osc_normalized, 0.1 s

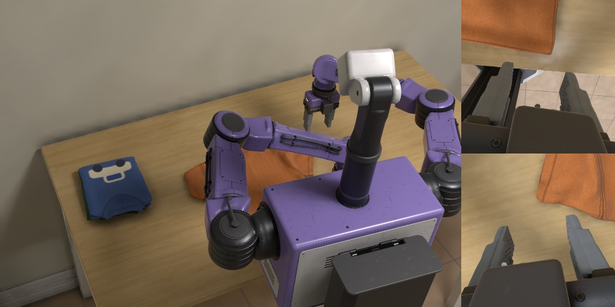R 616 -213 128, 0 1 -100, -2 100 1, 59. L 303 -143 111, -1 1 -100, 1 -100 -1, 53. Base. Camera -710 537 1466, 67 -24 -70, -31 -95 3

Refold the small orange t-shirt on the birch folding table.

[-0.008, 0.015, -0.066, 0.004, -0.003, 0.014, -0.20, 0.008, -0.006, -0.051, 0.001, -0.001, 0.007, -0.05, 0.000, 0.000, 0.000]
